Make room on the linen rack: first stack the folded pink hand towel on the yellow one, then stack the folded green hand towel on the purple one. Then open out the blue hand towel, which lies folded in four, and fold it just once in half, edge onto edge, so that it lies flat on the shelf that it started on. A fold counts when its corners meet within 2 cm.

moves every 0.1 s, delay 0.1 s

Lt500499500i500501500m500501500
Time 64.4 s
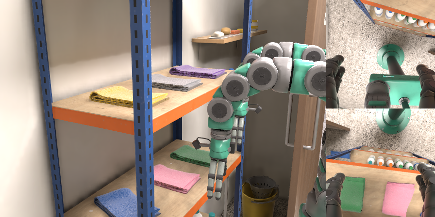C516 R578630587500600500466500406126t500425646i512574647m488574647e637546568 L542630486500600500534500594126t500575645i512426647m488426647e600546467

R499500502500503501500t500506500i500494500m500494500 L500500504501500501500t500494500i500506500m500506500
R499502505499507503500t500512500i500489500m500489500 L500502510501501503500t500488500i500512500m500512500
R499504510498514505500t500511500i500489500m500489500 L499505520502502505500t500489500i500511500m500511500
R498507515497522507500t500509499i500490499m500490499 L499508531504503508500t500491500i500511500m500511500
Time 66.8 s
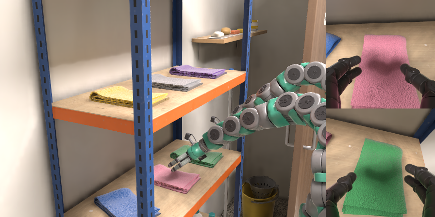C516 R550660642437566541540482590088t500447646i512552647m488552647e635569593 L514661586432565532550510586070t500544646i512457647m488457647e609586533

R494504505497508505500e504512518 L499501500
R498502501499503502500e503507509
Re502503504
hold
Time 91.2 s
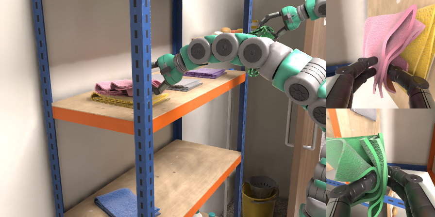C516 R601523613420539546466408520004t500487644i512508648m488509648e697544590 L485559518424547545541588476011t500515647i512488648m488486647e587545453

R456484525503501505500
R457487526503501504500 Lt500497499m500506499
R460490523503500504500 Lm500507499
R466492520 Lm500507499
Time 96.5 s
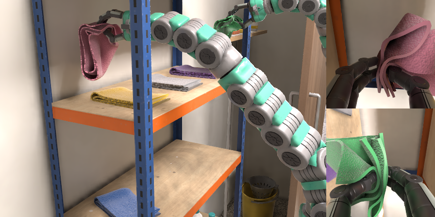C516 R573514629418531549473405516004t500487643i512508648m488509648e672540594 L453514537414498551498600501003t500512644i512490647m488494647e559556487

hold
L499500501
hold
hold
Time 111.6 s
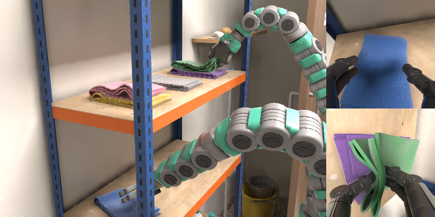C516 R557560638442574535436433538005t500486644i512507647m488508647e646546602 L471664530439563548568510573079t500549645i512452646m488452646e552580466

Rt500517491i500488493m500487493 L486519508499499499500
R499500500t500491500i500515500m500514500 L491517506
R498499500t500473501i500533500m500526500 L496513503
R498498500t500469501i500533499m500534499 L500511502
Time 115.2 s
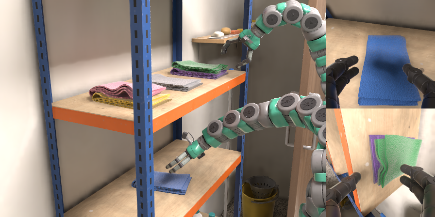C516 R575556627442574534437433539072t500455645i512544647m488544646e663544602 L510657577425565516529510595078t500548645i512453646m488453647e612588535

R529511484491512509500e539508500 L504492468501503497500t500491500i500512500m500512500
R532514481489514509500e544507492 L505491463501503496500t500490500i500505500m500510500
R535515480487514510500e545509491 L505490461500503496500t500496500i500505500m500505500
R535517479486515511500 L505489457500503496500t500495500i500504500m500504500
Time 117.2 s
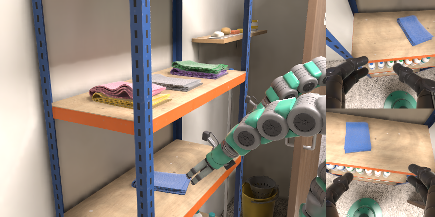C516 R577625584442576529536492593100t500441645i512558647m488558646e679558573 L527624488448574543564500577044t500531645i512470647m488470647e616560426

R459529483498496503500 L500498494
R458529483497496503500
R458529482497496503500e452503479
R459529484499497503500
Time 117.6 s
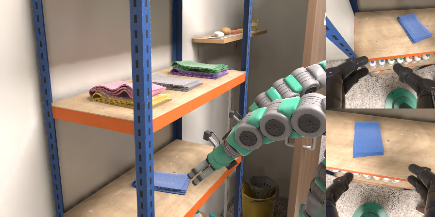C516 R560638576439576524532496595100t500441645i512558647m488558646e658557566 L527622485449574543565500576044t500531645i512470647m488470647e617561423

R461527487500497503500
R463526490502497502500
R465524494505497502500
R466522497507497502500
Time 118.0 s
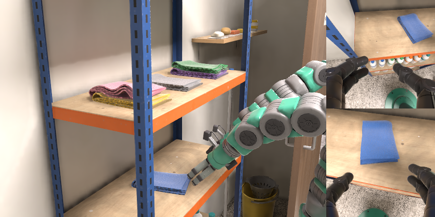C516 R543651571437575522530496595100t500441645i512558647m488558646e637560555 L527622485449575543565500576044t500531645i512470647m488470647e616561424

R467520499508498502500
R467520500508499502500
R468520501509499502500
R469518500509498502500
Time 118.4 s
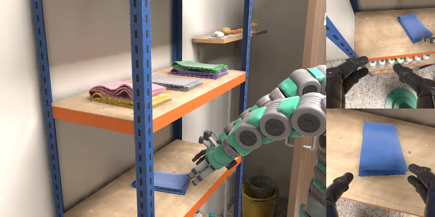C516 R529660571436571529528486595100t500441645i512558647m488558646e619568540 L527622485449575543565500576044t500531645i512470647m488470647e616561424

R473516500508498501500
R479513500506499501500
R485509499504499501500
R491506498503499501500
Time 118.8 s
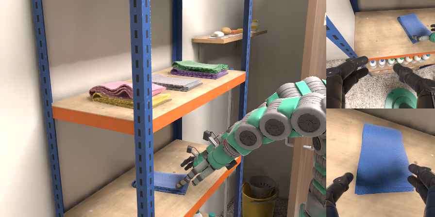C516 R518667571436567536528476593100t500441645i512558647m488558646e606578528 L527622485449575543565500576044t500531645i512470647m488470647e616561424

hold
hold
hold
hold
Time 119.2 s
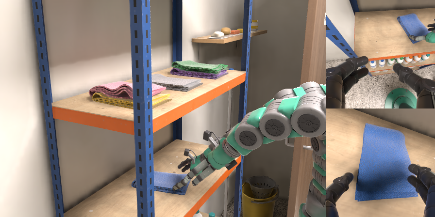C516 R515669571435566538527474593100t500441645i512558647m488558646e604581525 L527622485449574543565500576044t500531645i512470647m488470647e616561423

R500505501
R501511502
R501511503
R501509503
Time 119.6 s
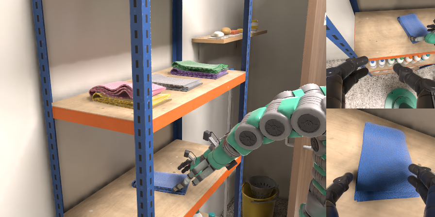C516 R515671571435566538527474593100t500441645i512558647m488558646e603584523 L527622485449574543565500576044t500531645i512470647m488470647e616561423

R501505503
R502501504
R501499503
R500497501t500505500i500497500m500496500
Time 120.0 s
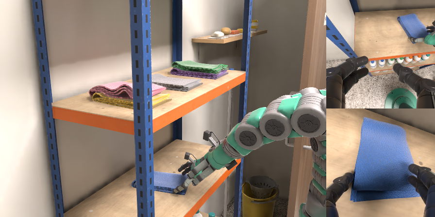C516 R516673573435566538527474593100t500441645i512558647m488558646e603586522 L527622485449574543565500576044t500531645i512470647m488470647e616561423

R500496500t500507500i500495500m500494500
R500495499i500495500m500494500
R500495499t500502500i500495500m500494500
R500494500t500501500i500495500m500494500
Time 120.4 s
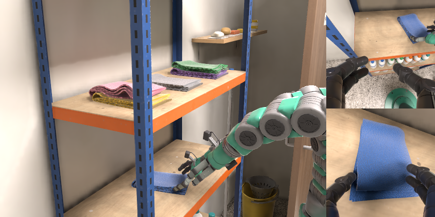C516 R516672573435566538527474593090t500447645i512554647m488553646e603584524 L527622485449574543565500576044t500531645i512470647m488470647e616561423

R500494501t500501500i500495500m500494500
R500495501t500503500i500495500m500494500
R500497501t500504500i500495500m500494500
R500498501t500504500i500495500m500494500
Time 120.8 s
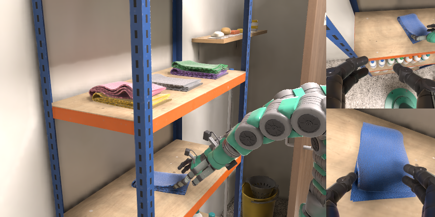C516 R516669573435566537527474593082t500448645i512548646m488546646e604582525 L527622485449574543565500576044t500531645i512470647m488470647e616561423

Rt500504500i500495500m500495500
Rt500504500i500495500m500495500
Rt500504500i500495500m500495500
R500500499t500504500i500495500m500495500
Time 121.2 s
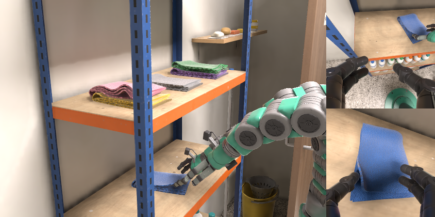C516 R516669573435566538527474593071t500453645i512542646m488540646e604581526 L527622485449574543565500576044t500531645i512470647m488470647e616561423

R500500498t500505500i500495500m500495500
R500501498t500505500i500495500m500495500
R499501498t500505500i500495500m500495500
R499501498t500505500i500495500m500495500
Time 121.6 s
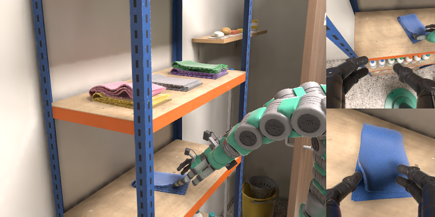C516 R516669573435566538527474593060t500458645i512537647m488534646e604582525 L527622485449574543565500576044t500531645i512470647m488470647e616561423

R499501498t500505500i500495500m500495500
R500501498t500505500i500495500m500495500
R500500497t500505500i500495500m500495500
R499500497t500505500i500495500m500496500
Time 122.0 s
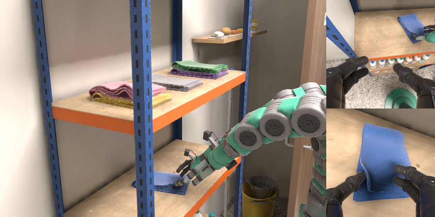C516 R516669572435566538527474593049t500464645i512531647m488528646e604582525 L527622485449574543565500576044t500531645i512470647m488470647e616561423

R499501498t500505500i500495500m500496500
R499501498t500505500i500495500m500496500
R499501497t500505500i500495500m500496500
Rt500505500i500495500m500496500
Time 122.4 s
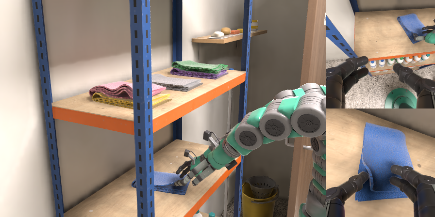C516 R515670571435566538527474593037t500470645i512525647m488523646e604582524 L527622485449574543565500576044t500531645i512470647m488470647e616561423

R500500498t500505500i500495500m500496500
R499500497t500505500i500495500m500496500
R499501497t500505500i500495500m500496500
R499501498t500505500i500495500m500496500
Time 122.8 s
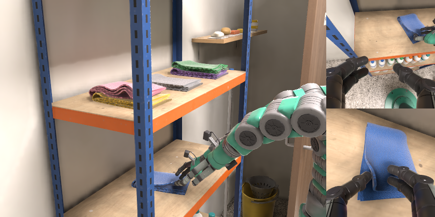C516 R515670570435566538527474593026t500476645i512519647m488519646e604583523 L527622485449574543565500576044t500531645i512470647m488470647e616561423

R499501498t500505500i500495500m500496500
R499501498t500505500i500495500m500496500
R499501498t500505500i500495500m500496500
R500501497t500505500i500495500m500496500
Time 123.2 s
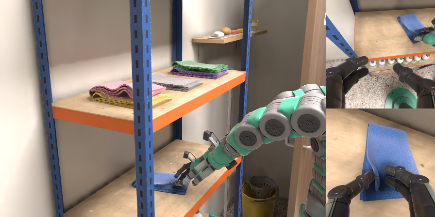C516 R515670569435566538527474593015t500482645i512514647m488514646e603583523 L527622485449574543565500576044t500531645i512470647m488470647e616561423

R500501497t500505500i500495500m500496500
R499500497t500505500i500495500m500496500
R499500497t500505500i500495500m500496500
R499501497t500505500i500495500m500495500
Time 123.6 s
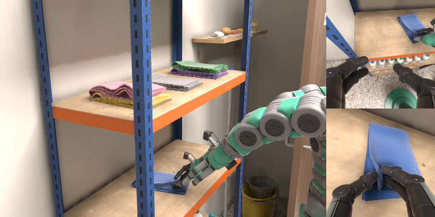C516 R514671568435566538527474593004t500488645i512508647m488510646e603583522 L527622485449574543565500576044t500531645i512470647m488470647e616561423

Rt500506500i500494500m500495500
Rt500507499i500493499m500494500
Rt500502498m500493499
Rt500505498i500495498m500496499
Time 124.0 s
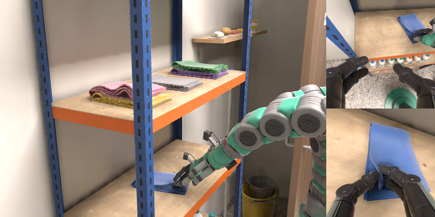C516 R514671567435566538527474593000t500490647i512506648m488508648e603584521 L527622485449574543565500576044t500531645i512470647m488470647e616561423

Rt500517492i500488494m500488494
Rt500528484i500481489m500480488
Rt500534477i500476484m500473483
Ri500478485
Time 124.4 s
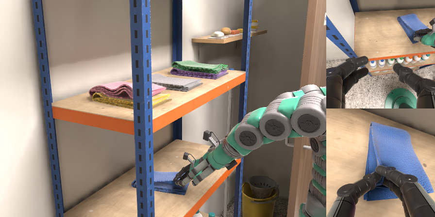C516 R514671567435566538527474593000t500494645i512499646m488506648e603584521 L527622485449574543565500576044t500531645i512470647m488470647e616561423

Rt500530479i500479486
hold
Ri500480487
hold
R500498500499500500500
R502493500497500500500
R504486500493500501500
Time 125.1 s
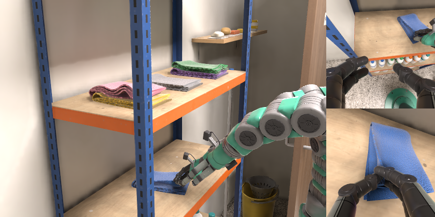C516 R514671567435566537527475593000t500496644i512497644m488505647e603583522 L527622485449574543565500576044t500531645i512470647m488470647e616561423

R505479499489500501500
R510472498487500500500
R516468497487500500500
R522465494489500499500
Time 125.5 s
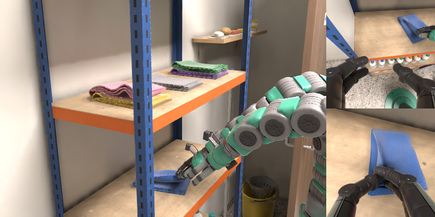C516 R517662566434570527527489596000t500497644i512496644m488505647e609571538 L527622485449574544565500576044t500531645i512470647m488470647e616561423

R528464491492500497500t500528480
R533465489495500496500
R537466487498500495500e540484524
R539466488499500495500e540486518
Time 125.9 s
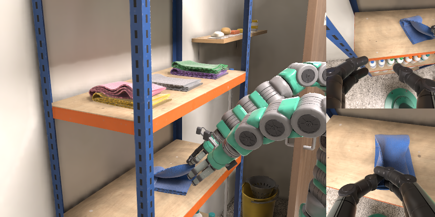C516 R529647562435574517526500596000t500497644i512496644m488505647e626560558 L527622485449574544565500576044t500531645i512470647m488470647e616561423

R539465491499500496500
R539463496500500496500
R538462500501499497500
R537461504501498499500e539493522
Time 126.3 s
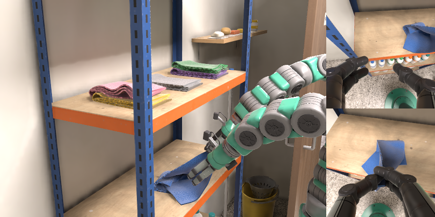C516 R546631558439577515525501597000t500498644i512496644m488505647e645555568 L527622485449574544565500576044t500531645i512470647m488470647e616561423

R536461506500498499500e539495521
R536459507500498500500
R535460507501498500500
R534460508501498500500
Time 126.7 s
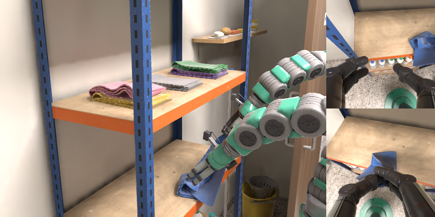C516 R562613561437577513521501598000t500498644i512496644m488505647e663553578 L527622485449574544565500576044t500531645i512470647m488470647e616561423

R532459509500496502500
R528457510499495504500e531501524
R524457512499493506500e529503525
R520457513498492508500 L500499502500501500500
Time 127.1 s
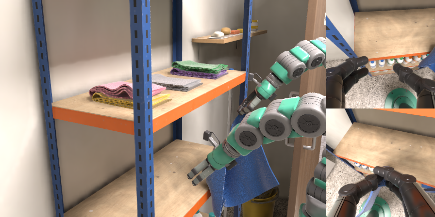C516 R576595565433574508515503599000t500498643i512495644m488505647e677553590 L527622485449574544565500576044t500531645i512470647m488470647e616561423

R518456515497491510500 L501498504501503500500
R516457515496490511500 L503497508502506501500
R515457514496489511500 L506496513504509501500
R515455515496489512500 L508494518505512501500
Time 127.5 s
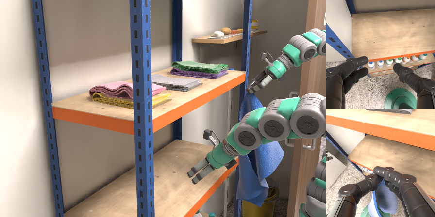C516 R584576570423564494500509600000t500498643i512495644m488505647e686558604 L528622487451573547569499573044t500531645i512470647m488470647e615562421

R515456515497490512500i500482488 L508493520506515501500
R514458513496490511500 L509492522507517501500
R512459511495490510500 L509492523507518501500
R508461508494489508500 L510493524507518501500
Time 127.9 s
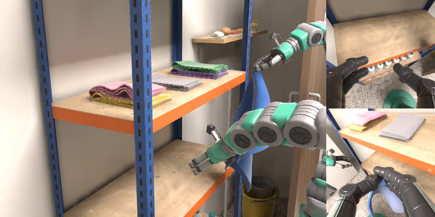C516 R590557576416549477481514597000t500498643i512495643m488505647e690562619 L531618496462568563583495556044t500531645i512470647m488470647e608569413

R505463505494489507500e493500516 L510493524507518501500e474514494
R503465502493489507500 L508492523507518501500e476508500
R502466500492490506500 L508492522507518501500e475506502
R501466499492489506500 L510492524507518501500e473506505
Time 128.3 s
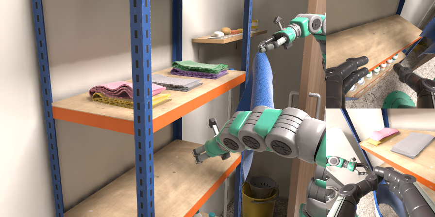C516 R593540579417537458463520591000t500498643i512495643m488505647e687562627 L536615507480560578595492531044t500531645i512470647m488470647e597575410

R501465500492489506500 L509493524507518501500e472505508
R501465500491489506500 L508492524508518501500e472503511
R501465500491489507500 L508492523508518501500e472502513
R501468500492490506500 L509493524507518501500e471501517
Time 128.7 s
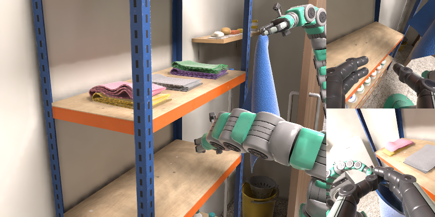C516 R594524578423525441447527580000t500499643i512495643m488505647e679560631 L540611517502551586600491503044t500531645i512470647m488470647e585577413

R500472500493491505500 L509493525507518502500e471499520
R500479498495493504500e481500507 L509492524507517502500e473498523
R500485500496495503500e485502508 L509492524507517501500e471501524
R500491500497497502500t500526482e491502506 L509493524507516501500
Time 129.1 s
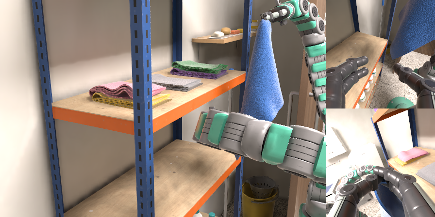C516 R595512578431513429435530569000t500499643i512495643m488505647e670559634 L545608528524542587597495475044t500531645i512470647m488470647e572576422

L507493521506514501500
L505495516504510500500
L505498511503507500500
L502498506502504500500
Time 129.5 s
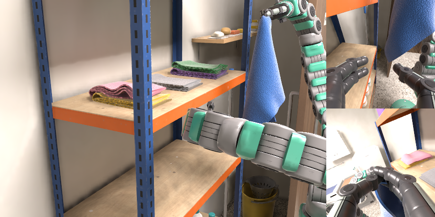C516 R595509578433511427432531567000t500499643i512495643m488505647e668559635 L549604537542536583589499455044t500531645i512470647m488470647e561578431

hold
hold
hold
hold
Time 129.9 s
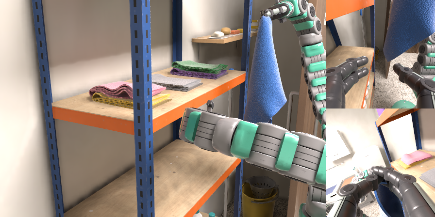C516 R595509578433510427432531567000t500499643i512495643m488505647e668559635 L549604538545534582588500452044t500531645i512470647m488470647e560579433

hold
hold
hold
hold
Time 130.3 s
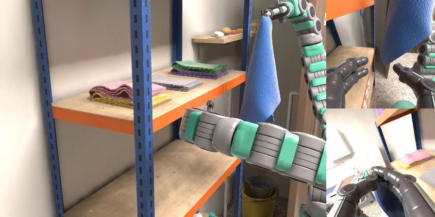C516 R595509578433510427432531567000t500499643i512495643m488505647e668559635 L549604538545534582588500452044t500531645i512470647m488470647e560579433

hold
hold
hold
hold
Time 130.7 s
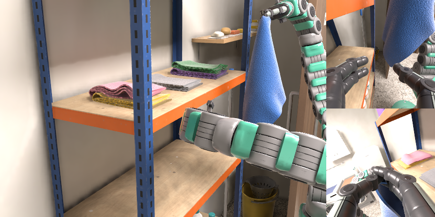C516 R595509578433510427432531567000t500499643i512495643m488505647e668559635 L549604538545534582588500452044t500531645i512470647m488470647e560579433

hold
hold
hold
hold
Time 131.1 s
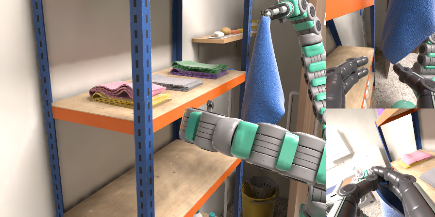C516 R595509578433510427432531567000t500499643i512495643m488505647e668559635 L549604538545534582588500452044t500531645i512470647m488470647e560579433

hold
hold
hold
hold
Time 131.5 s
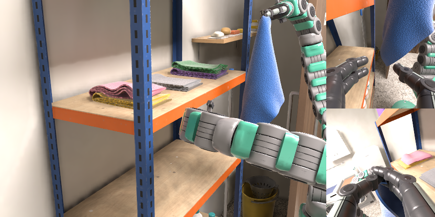C516 R595509578433510427432531567000t500499643i512495643m488505647e668559635 L549604538545534582588500452044t500531645i512470647m488470647e560579433

hold
hold
hold
hold
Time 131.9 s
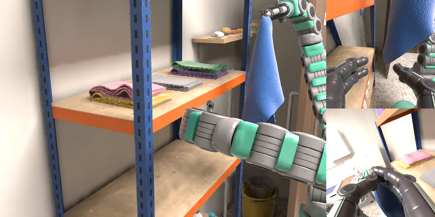C516 R595509578433510427432531567000t500499643i512495643m488505647e668559635 L549604538545534582588500452044t500531645i512470647m488470647e560579433

hold
hold
hold
hold
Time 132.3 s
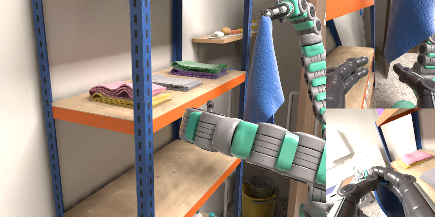C516 R595509578433510427432531567000t500499643i512495643m488505647e668559635 L549604538545534582588500452044t500531645i512470647m488470647e560579433

hold
hold
hold
hold
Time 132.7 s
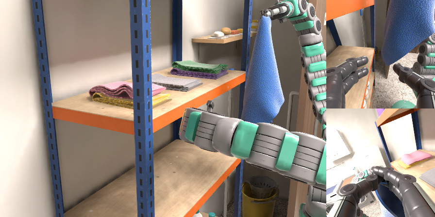C516 R595509578433510427432531567000t500499643i512495643m488505647e668559635 L549604538545534582588500452044t500531645i512470647m488470647e560579433

hold
hold
hold
hold
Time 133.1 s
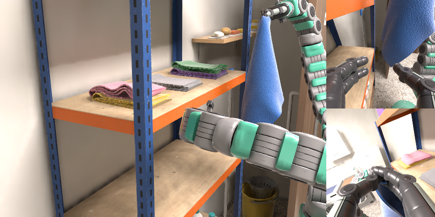C516 R595509578433510427432531567000t500499643i512495643m488505647e668559635 L549604538545534582588500452044t500531645i512470647m488470647e560579433

hold
hold
hold
hold
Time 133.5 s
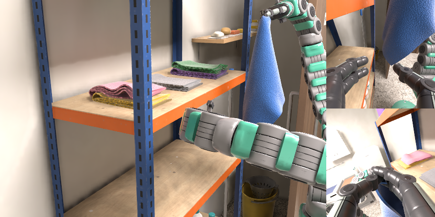C516 R595509578433510427432531567000t500499643i512495643m488505647e668559635 L549604538545534582588500452044t500531645i512470647m488470647e560579433

hold
hold
hold
hold
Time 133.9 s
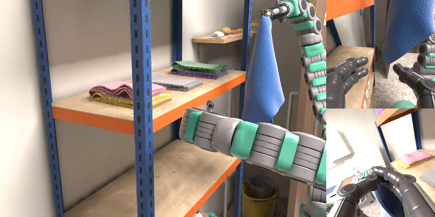C516 R595509578433510427432531567000t500499643i512495643m488505647e668559635 L549604538545534582588500452044t500531645i512470647m488470647e560579433

hold
hold
hold
hold
